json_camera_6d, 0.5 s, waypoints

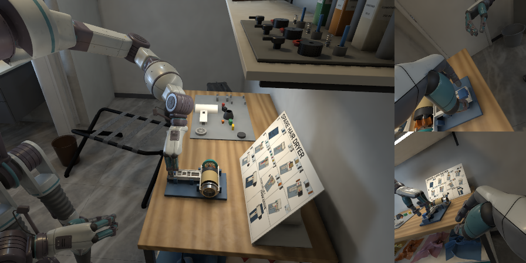R -283 279 765, 39 -1 92, 92 -2 -39, 6, tips 22 45 153, 30 71 155, 6 71 154. L -97 142 958, -2 83 55, 3 -55 83, 23, tips 21 -28 153, 23 -88 155, 9 -54 93. Base. Camera 728, 2 -83 -56
{"right": {"position": [-0.283, 0.279, 0.765], "rotation": [-0.018, -1.000, -0.001, 0.919, -0.016, -0.393], "gripper": 0.006, "thumb": [0.022, 0.045, 0.153], "index": [0.030, 0.071, 0.155], "middle": [0.006, 0.071, 0.154]}, "left": {"position": [-0.097, 0.142, 0.958], "rotation": [-0.999, -0.035, 0.016, 0.033, -0.552, 0.833], "gripper": 0.023, "thumb": [0.021, -0.028, 0.153], "index": [0.023, -0.088, 0.155], "middle": [0.009, -0.054, 0.093]}, "base": [0.000, 0.000, 0.000]}

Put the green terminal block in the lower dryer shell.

{"right": {"position": [-0.283, 0.279, 0.765], "rotation": [-0.020, -1.000, 0.000, 0.919, -0.019, -0.393], "gripper": 0.006, "thumb": [0.022, 0.045, 0.153], "index": [0.030, 0.071, 0.155], "middle": [0.006, 0.071, 0.155]}, "left": {"position": [-0.057, 0.086, 0.977], "rotation": [-1.000, 0.001, 0.026, 0.021, -0.561, 0.827], "gripper": 0.024, "thumb": [0.021, -0.027, 0.153], "index": [0.023, -0.089, 0.155], "middle": [0.009, -0.054, 0.093]}, "base": [0.000, 0.000, 0.000]}
